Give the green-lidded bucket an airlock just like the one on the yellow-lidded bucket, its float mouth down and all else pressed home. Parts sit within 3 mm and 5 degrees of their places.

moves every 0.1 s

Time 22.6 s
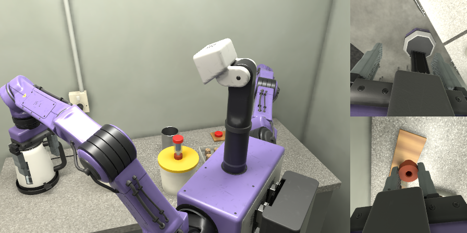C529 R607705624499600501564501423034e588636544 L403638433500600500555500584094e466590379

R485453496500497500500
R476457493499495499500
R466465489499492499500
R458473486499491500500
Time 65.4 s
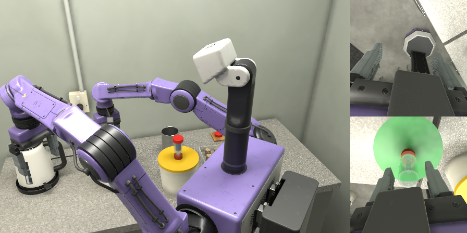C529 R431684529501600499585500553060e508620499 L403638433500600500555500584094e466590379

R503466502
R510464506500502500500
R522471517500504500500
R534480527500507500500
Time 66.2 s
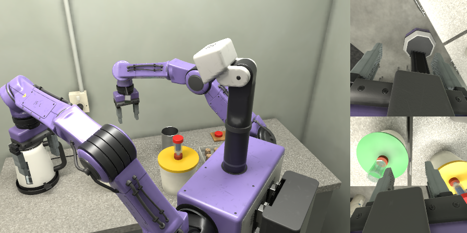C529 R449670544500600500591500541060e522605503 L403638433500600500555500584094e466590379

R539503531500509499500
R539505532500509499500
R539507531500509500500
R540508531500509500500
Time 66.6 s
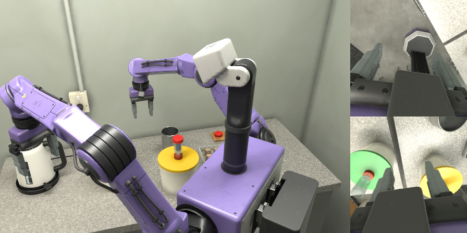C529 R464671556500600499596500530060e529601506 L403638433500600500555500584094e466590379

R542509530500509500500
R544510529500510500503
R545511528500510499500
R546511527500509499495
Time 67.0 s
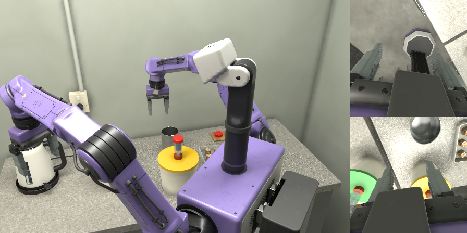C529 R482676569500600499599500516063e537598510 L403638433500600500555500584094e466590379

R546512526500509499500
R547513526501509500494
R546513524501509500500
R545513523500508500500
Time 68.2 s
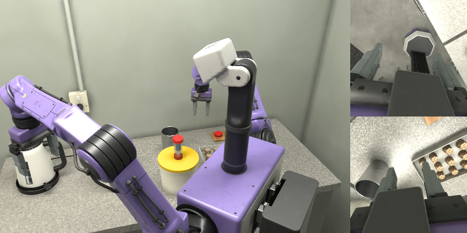C529 R532694597500600499599500484050e555601525 L403638433500600500555500584094e466590379

R544521521501508500500
R545521521500508499500
R544521521500508499500
R543522521500509500503
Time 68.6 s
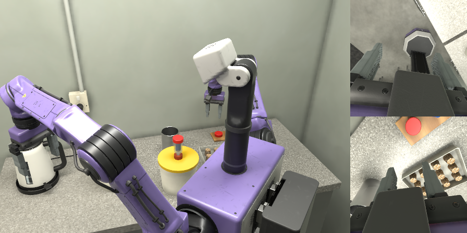C529 R548703605500600499596500473050e561607532 L403638433500600500555500584094e466590379

R543523520501509500500
R542523519501508500496
R539522518501507500500
R534520516500507500500
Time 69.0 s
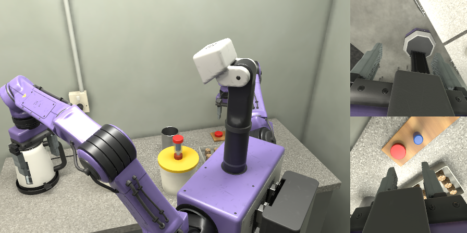C529 R564711612499600499593500463048e567615538 L403638433500600500555500584094e466590379

R528517513500506499500
R521513510501505499500
R514508506
R509504503501502500500
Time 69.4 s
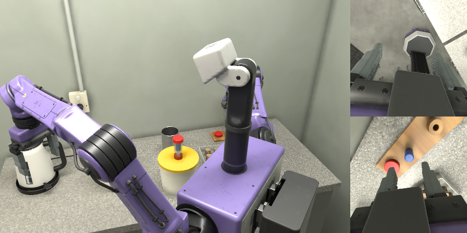C529 R571716616500600500591500458048e570622542 L403638433500600500555500584094e466590379

hold
R501501500500500500500
hold
hold
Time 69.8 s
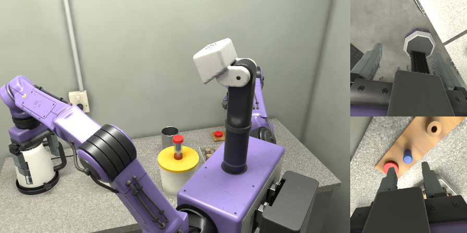C529 R572716616500600499591500458048e571622542 L403638433500600500555500584094e466590379

hold
R500499500
hold
R500498500
hold
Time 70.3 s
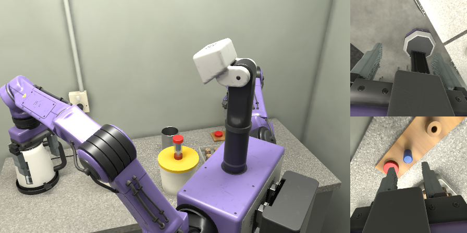C529 R572716616500600500591500458048e571622542 L403638433500600500555500584094e466590379

hold
hold
R500501499
R500503499
R500507499
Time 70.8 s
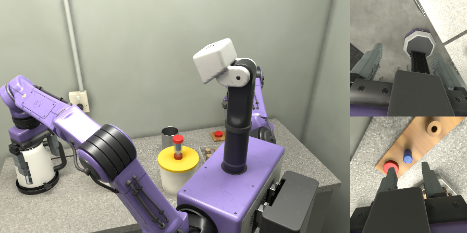C529 R572717616500600500591500458048e571622542 L403638433500600500555500584094e466590379

R500511500
R500515500
R500518501
R501521500
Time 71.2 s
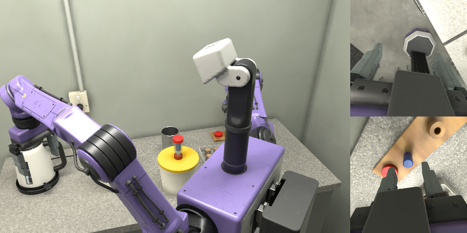C529 R572722616500600499591500458048e571625543 L403638433500600500555500584094e466590379

R501521501
R501518500
R501515500
R501510500
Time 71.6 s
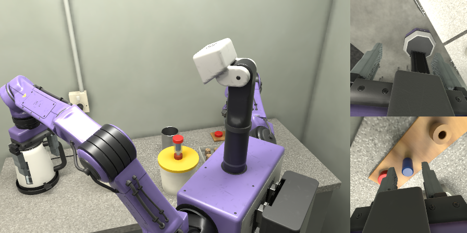C529 R572729616500600499591500458048e571630545 L403638433500600500555500584094e466590379

R500506500
hold
hold
R500500500
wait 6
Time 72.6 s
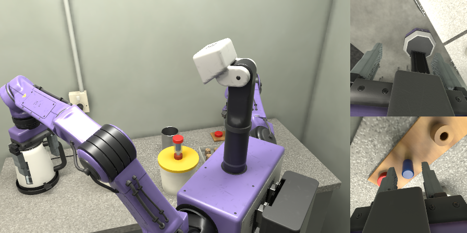C529 R572730616500600500591500458048e571631545 L403638433500600500555500584094e466590379

R499501500500500500494
hold
R499501500500500500494
hold
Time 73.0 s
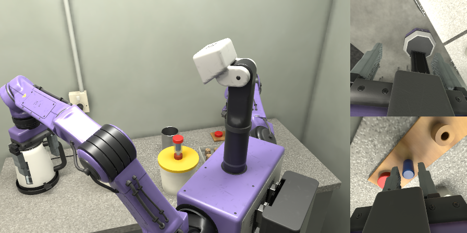C529 R572731616500600500591500458035e570631546 L403638433500600500555500584094e466590379

R499500500500500500494
hold
R500500500500500500494
hold
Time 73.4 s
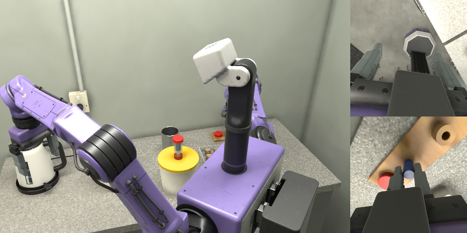C529 R572731617500600500591500458024e570631546 L403638433500600500555500584094e466590379

R500500500500500500494
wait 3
R500500500500500500494
hold
hold
R500497500
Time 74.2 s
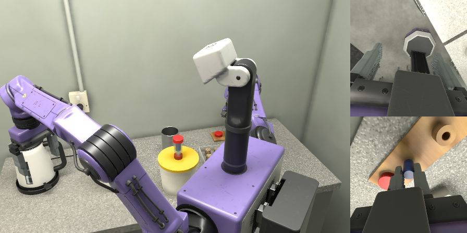C529 R572731617500600499591500458021e570631546 L403638433500600500555500584094e466590379

R500492500
R500484500
R500477500
R499468499
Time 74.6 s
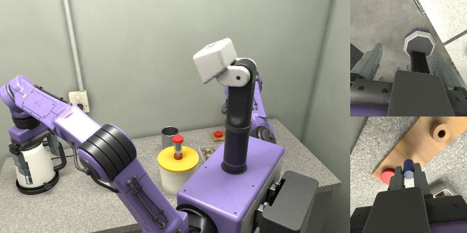C529 R572725617500600500591500458021e571628544 L403638433500600500555500584094e466590379

R497461499500500500500
R492455497500499500500
R487453494500498500500
R479455491500496500500
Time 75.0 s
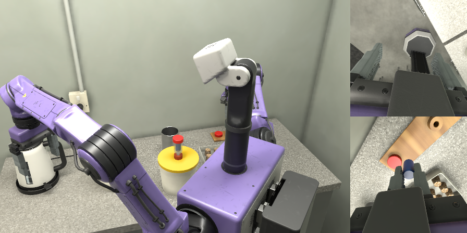C529 R568708615500600501591500459021e570618540 L403638433500600500555500584094e466590379

R472459489500495500500
R465464485499493500500e491476483
R462467482499492500500
R460471480499491500500
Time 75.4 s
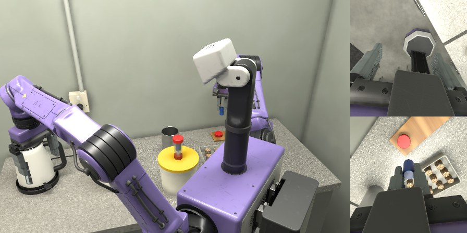C529 R556694610500600501595500468021e566609533 L403638433500600500555500584094e466590379

R459473479499491500500
R457476478499491500500
R456478477500491500500
R456480477500491501500
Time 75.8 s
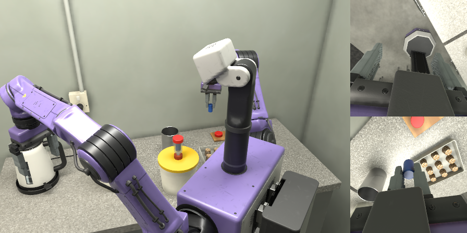C529 R540685601500600501598500479021e561601526 L403638433500600500555500584094e466590379

R457482478499492501500
R458483478499492500500
R457483477500492500500
R456485477500492500500
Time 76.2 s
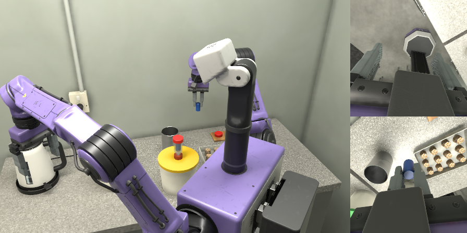C529 R526680593500600500599500488021e555597519 L403638433500600500555500584094e466590379

R455487477500492500500
R455488477499492500500
R456487477499492501500
R456488477500492501500
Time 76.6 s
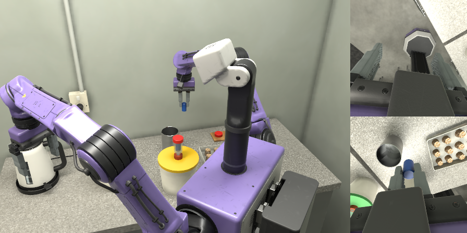C529 R507674583500600500600500500021e549595515 L403638433500600500555500584094e466590379

R456490477500492500500
R455491476500492500500
R455492475500491500500
R456493474500491501500
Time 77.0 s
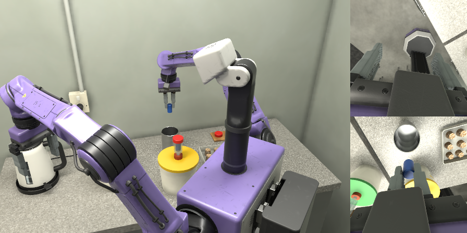C529 R492671575500600500600500510021e542595510 L403638433500600500555500584094e466590379

R457493473499491500500
R457493473499491500500
R456494473500491500500
R457494471500491501500
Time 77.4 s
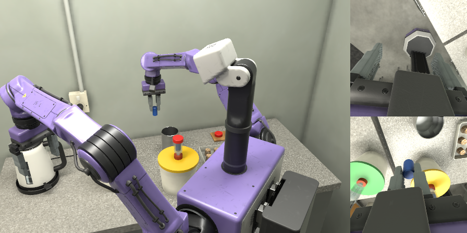C529 R474668563501600500597499523021e535597507 L403638433500600500555500584094e466590379

R458494469500491501500
R458494469500491501500
R459496469500491500500
R458497470500490500500
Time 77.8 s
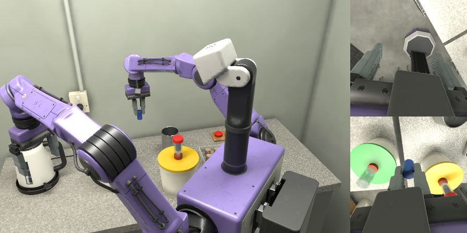C529 R459666551500600500594500534021e527600503 L403638433500600500555500584094e466590379

R458498470500491500500
R457498469500491501500
R458499468499491501500
R461501469499492501500
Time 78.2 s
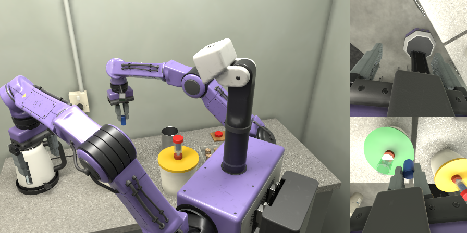C529 R443666539500600500589500545021e518607501 L403638433500600500555500584094e466590379

R465503471500493500500
R472504477500494500500
R477504481500495500500
R485503488
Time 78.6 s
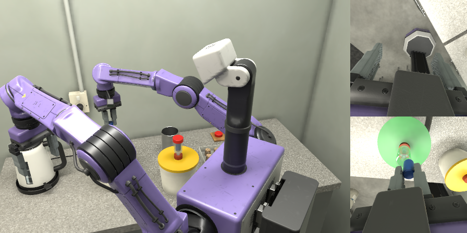C529 R432667530500600500586500552021e511616499 L403638433500600500555500584094e466590379

R491502492500498501500
R496501496
hold
hold
hold
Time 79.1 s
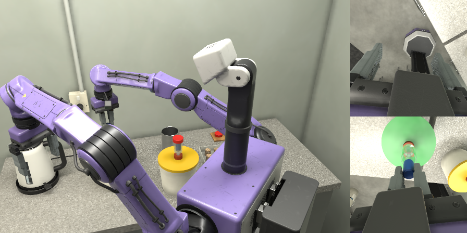C529 R431667529500600500585500553021e509618499 L403638433500600500555500584094e466590379

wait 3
R501502500
R501503500
R501505501
R501505501
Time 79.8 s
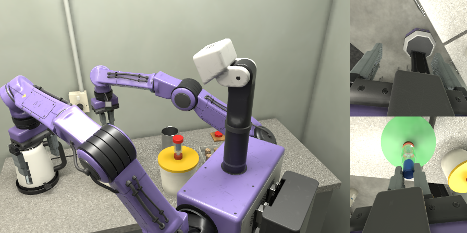C529 R431669529500600500585500553021e509618498 L403638433500600500555500584094e466590379

R500506501
R500506500
R500506500
R500506500
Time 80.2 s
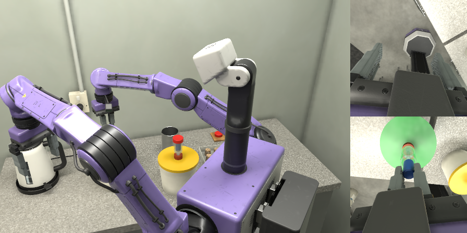C529 R431671529500600500585500553021e509618498 L403638433500600500555500584094e466590379

R500506500
R500507500
R500507500
R500507500
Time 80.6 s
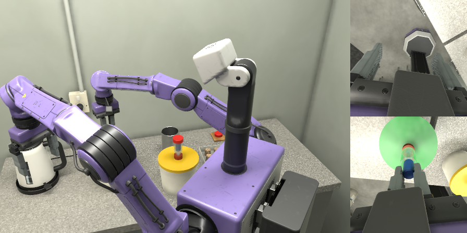C529 R431674529500600500585500553021e509618498 L403638433500600500555500584094e466590379

R500506500
R500506500
R500506500
R500506500
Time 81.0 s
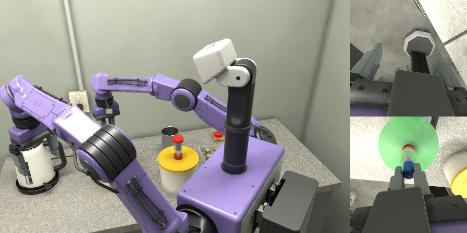C529 R431676529500600500585500553021e509618498 L403638433500600500555500584094e466590379

R501505500
R501503500
R501502500
hold
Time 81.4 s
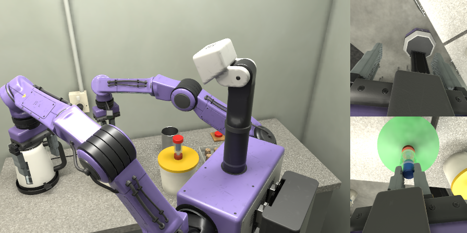C529 R431677529500600500585500553021e509618498 L403638433500600500555500584094e466590379

hold
hold
R500500500500500500519
hold
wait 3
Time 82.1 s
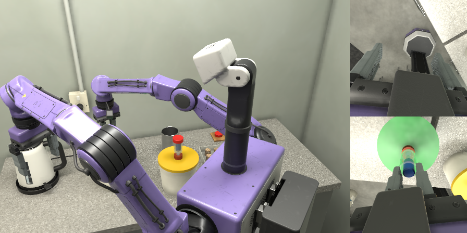C529 R431678529500600500585500553041e509618498 L403638433500600500555500584094e466590379

hold
hold
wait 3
R500496500
R501492501
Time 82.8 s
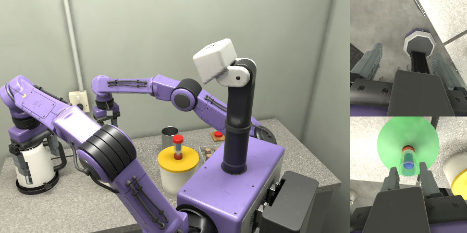C529 R431677529500600500585500553040e509618498 L403638433500600500555500584094e466590379

R504486503500501500500
R509483507500502500500
R518484514500504500500
R527489522500505500500
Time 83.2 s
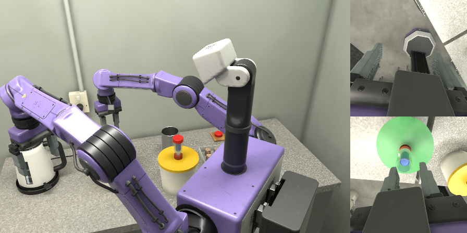C529 R434672532500600500586500551040e511615499 L403638433500600500555500584094e466590379

R535494529500507500500
R539498532500508500506
R541501533500509500500
R541503533500509499500
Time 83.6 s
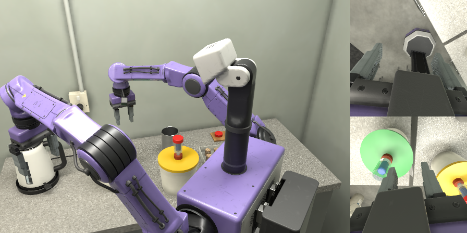C529 R446671542499600500590501543046e520606502 L403638433500600500555500584094e466590379

R541505532500509499500
R540506531500509499500
R540509531500510500500
R541512531500510500505
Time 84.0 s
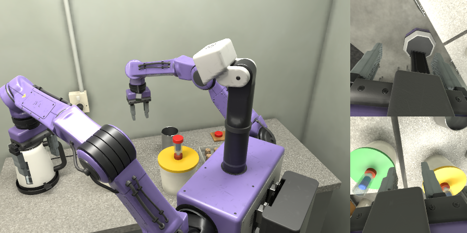C529 R462673556499600500595501530046e528601505 L403638433500600500555500584094e466590379

R542514530500509500500
R541513529500509500503
R541514528500509499500
R540514527500510499503
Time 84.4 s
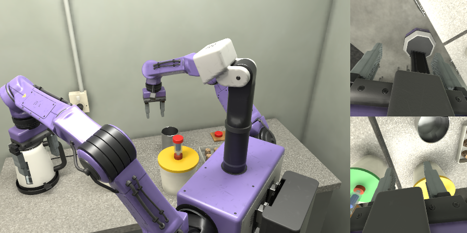C529 R478678567499600499598501519055e534599510 L403638433500600500555500584094e466590379

R540515527500509500500
R540516527501509500503
R541517526501508500500
R542518524500508499503
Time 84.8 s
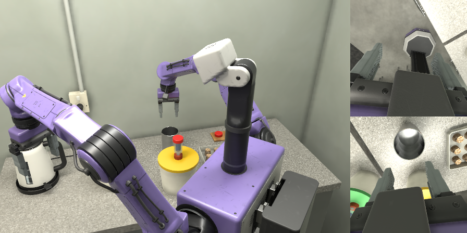C529 R493685578499600500600501507061e539599515 L403638433500600500555500584094e466590379

R542518524500508500500
R542519524500508500503
R542519524500508500500
R541521523500508499500
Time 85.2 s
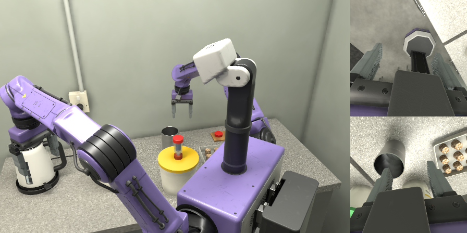C529 R509692587499600499600501496067e545601520 L403638433500600500555500584094e466590379

R542522523501508499500
R542523522501508499500
R541523522501508500500
R540524522500508500504
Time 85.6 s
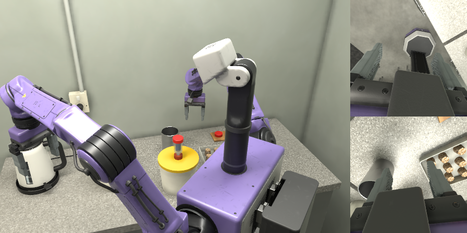C529 R524700596500600500599500486067e550605527 L403638433500600500555500584094e466590379

R540524523500508500500
R540524523500509500500
R539525523501509500500
R539525523501508500500
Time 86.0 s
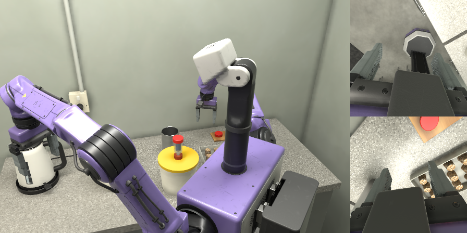C529 R537708604500600499597500476071e555612534 L403638433500600500555500584094e466590379

R536525521501508500497
R533523519500507500500
R527519515500506500500
R522515512501505500500
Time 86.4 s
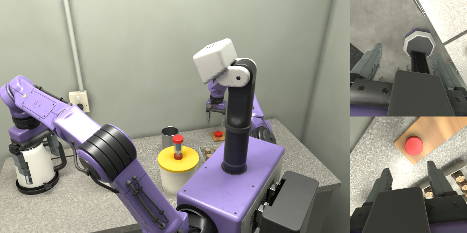C529 R550718612499600499594500467068e560621541 L403638433500600500555500584094e466590379

R515510509501504500500
R509506506
hold
hold
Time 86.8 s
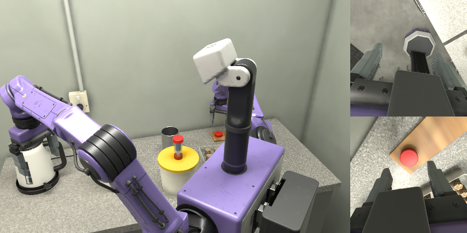C529 R556721615499600500593501463068e562625543 L403638433500600500555500584094e466590379

R500500500
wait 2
R500501500
R500503499
R501507499
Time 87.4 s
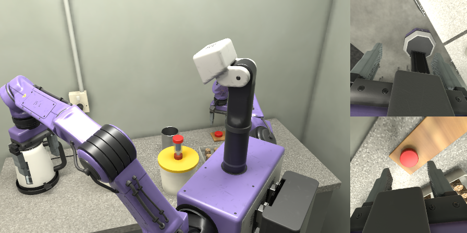C529 R556722615499600500593501463068e561625543 L403638433500600500555500584094e466590379

R501512499
R501516500
R500520501
R501522501
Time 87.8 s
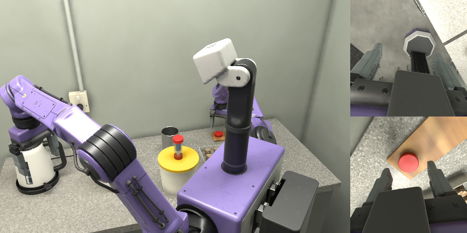C529 R556729615499600500593500463068e561628544 L403638433500600500555500584094e466590379

R500523501
R500520500
R500516500
R500510499
